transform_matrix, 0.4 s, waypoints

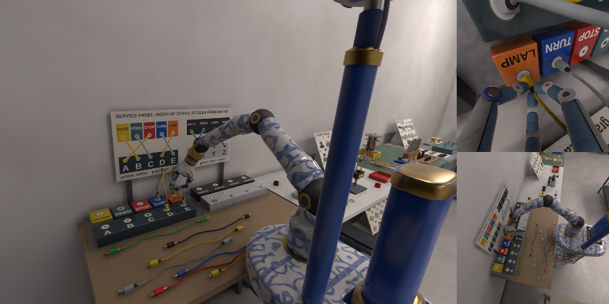R 706 160 89, 32 39 -86, 57 65 50, 8, tips 0 -16 147, 10 5 147, -8 4 147. Base. Camera -284 596 611, 76 -58 -30, -59 -81 6
matrix: -0.759 0.568 0.320 0.706 0.651 0.651 0.389 0.160 0.013 0.504 -0.864 0.089; gripper: 0.008; thumb: 0.000 -0.016 0.147; index: 0.010 0.005 0.147; middle: -0.008 0.004 0.147
base: 0.000 0.000 0.000

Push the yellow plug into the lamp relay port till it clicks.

matrix: -0.759 0.568 0.320 0.706 0.651 0.651 0.389 0.160 0.013 0.503 -0.864 0.086; gripper: 0.000; thumb: 0.000 0.000 0.139; index: -0.009 -0.005 0.134; middle: 0.012 -0.007 0.133
base: 0.000 0.000 -0.001
